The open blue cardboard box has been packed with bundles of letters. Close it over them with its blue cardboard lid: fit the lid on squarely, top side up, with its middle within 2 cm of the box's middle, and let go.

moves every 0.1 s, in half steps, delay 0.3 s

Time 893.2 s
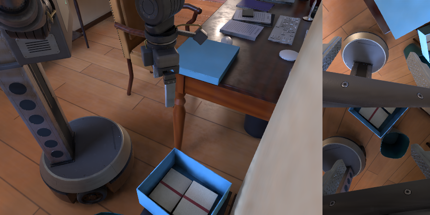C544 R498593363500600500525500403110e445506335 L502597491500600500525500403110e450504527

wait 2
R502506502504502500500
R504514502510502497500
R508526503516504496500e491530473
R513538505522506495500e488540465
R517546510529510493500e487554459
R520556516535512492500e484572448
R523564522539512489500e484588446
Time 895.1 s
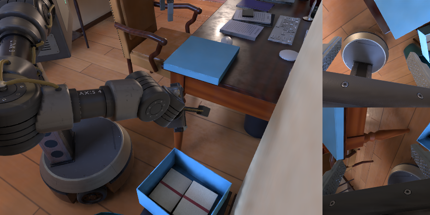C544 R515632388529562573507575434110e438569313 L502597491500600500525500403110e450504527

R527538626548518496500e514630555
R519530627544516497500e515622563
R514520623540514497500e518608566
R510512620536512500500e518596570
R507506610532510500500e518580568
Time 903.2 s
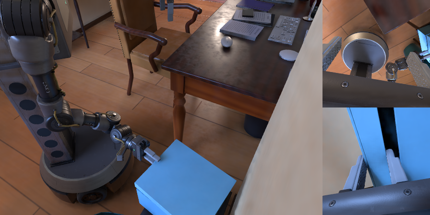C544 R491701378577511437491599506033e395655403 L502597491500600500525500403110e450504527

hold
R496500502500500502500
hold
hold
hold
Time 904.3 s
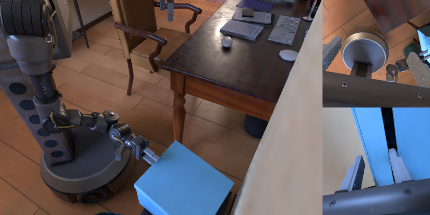C544 R490702378577516438487599509047e392654401 L502597491500600500525500403110e450504527

R496500502
R491498507502500500500
R489496507
R493496505
hold
hold
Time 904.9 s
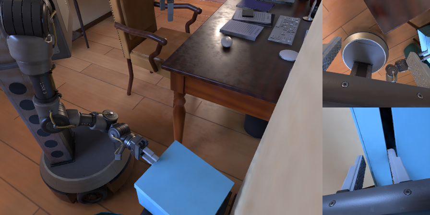C544 R489701379577516438487599510038e391654402 L502597491500600500525500403110e450504527

R500500500500500500493
hold
hold
hold
R500502500
R498512502498500496497
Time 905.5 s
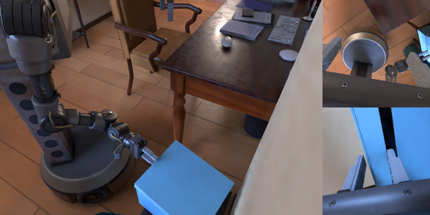C544 R489701379577517438487599510034e390654402 L502597491500600500525500403110e450504527

R496524504493500493500
R495530505491500491500
R496530504493500491500
R496528500493502491500
R498524502495502493534
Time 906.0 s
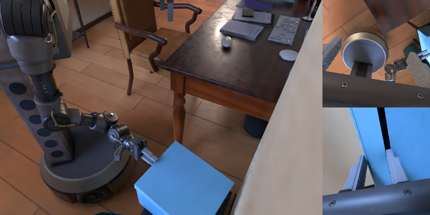C544 R488706380578510438492600506034e394655405 L502597491500600500525500403110e450504527

hold
hold
R498500500500500500500
hold
hold
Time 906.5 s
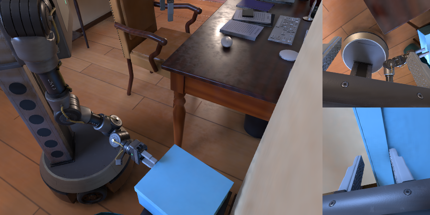C544 R488710380578505437496600503058e401655412 L502597491500600500525500403110e450504527

R498500502500500500540
R482498514500500500540
R463494528500500500528
R447474542
R441452547
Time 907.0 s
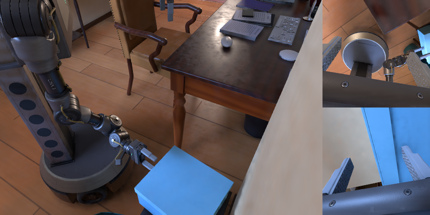C544 R487709381578505437497600503096e400655412 L502597491500600500525500403110e450504527

R441430547
R450424540
R469444524
hold
hold
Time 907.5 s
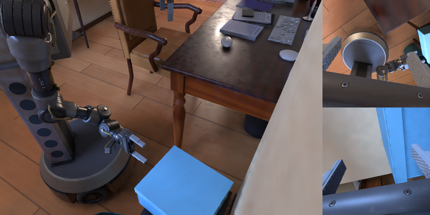C544 R473696392578505437496600503110e382652412 L502597491500600500525500403110e450504527

hold
hold
hold
hold
hold
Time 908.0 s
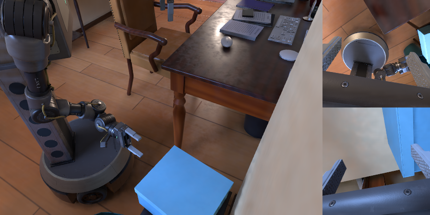C544 R472695393578505437496600503110e379651412 L502597491500600500525500403110e450504527

hold
hold
hold
hold
hold
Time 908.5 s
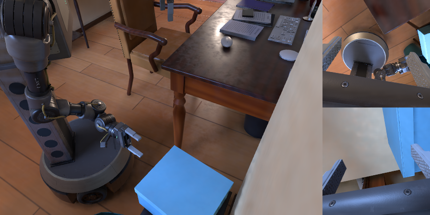C544 R472695393578505437496600503110e379651412 L502597491500600500525500403110e450504527

hold
hold
hold
hold
hold
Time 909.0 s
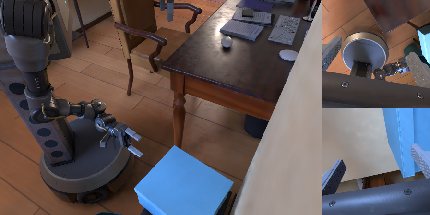C544 R472695393578505437496600503110e379651412 L502597491500600500525500403110e450504527

done
